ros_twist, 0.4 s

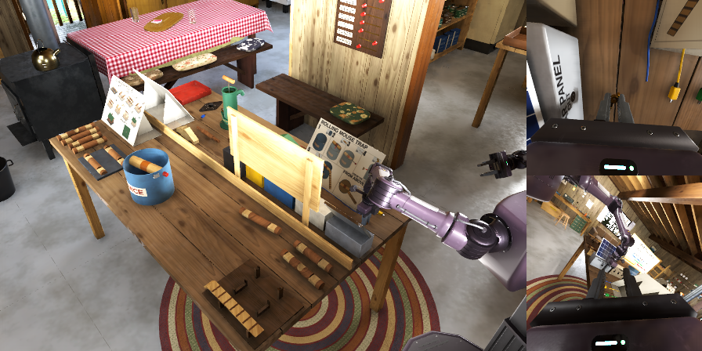R 450 -222 262, 0 100 0, 70 0 72, 32. L 534 259 39, 1 0 -100, 37 -93 0, 12. Base. Camera -524 1099 1339, 74 -25 -63, -33 -94 -1

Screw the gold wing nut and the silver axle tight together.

right_twist: {linear: {x: 0.000, y: 0.000, z: 0.000}, angular: {x: 0.00, y: 0.00, z: 0.00}}
right_gripper: {position: 0.032}
left_twist: {linear: {x: -0.005, y: -0.004, z: 0.245}, angular: {x: 0.00, y: 0.00, z: 0.01}}
left_gripper: {position: 0.000}
cmd_vel: {linear: {x: 0.000, y: 0.000}, angular: {z: 0.000}}
